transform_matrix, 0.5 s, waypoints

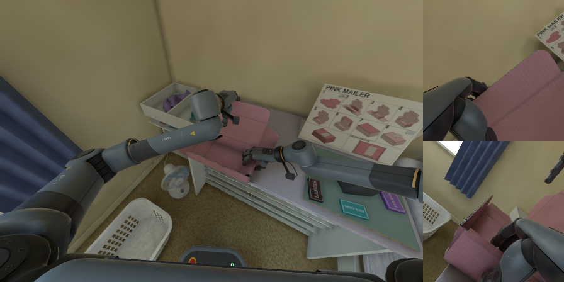R 489 -159 805, 9 19 -98, 40 89 22, 36, tips 17 21 123, 26 73 126, 6 74 125, -15 72 122. L 611 -48 1011, 38 -17 -91, -83 37 -42, 96, tips 17 13 122, 29 -106 123, 6 -108 124, -18 -107 121. Base. Head 3 48. Camera 128 4 1363, 67 3 -74, 5 -100 0
right matrix: -0.910 0.404 0.091 0.489 0.414 0.889 0.195 -0.159 -0.002 0.215 -0.977 0.805; gripper: 0.036; thumb: 0.017 0.021 0.123; index: 0.026 0.073 0.126; middle: 0.006 0.074 0.125; ring: -0.015 0.072 0.122
left matrix: -0.412 -0.826 0.384 0.611 -0.911 0.373 -0.175 -0.048 0.001 -0.422 -0.906 1.011; gripper: 0.096; thumb: 0.017 0.013 0.122; index: 0.029 -0.106 0.123; middle: 0.006 -0.108 0.124; ring: -0.018 -0.107 0.121
base: 0.000 0.000 0.000
head: 0.052 0.839

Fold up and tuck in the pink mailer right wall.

right matrix: -0.910 0.405 0.088 0.489 0.415 0.889 0.193 -0.159 0.000 0.212 -0.977 0.803; gripper: 0.014; thumb: 0.022 0.061 0.108; index: 0.024 0.047 0.117; middle: 0.006 0.060 0.121; ring: -0.014 0.064 0.119
left matrix: -0.412 -0.826 0.384 0.612 -0.911 0.373 -0.174 -0.049 0.001 -0.422 -0.907 1.011
head: 0.055 0.838
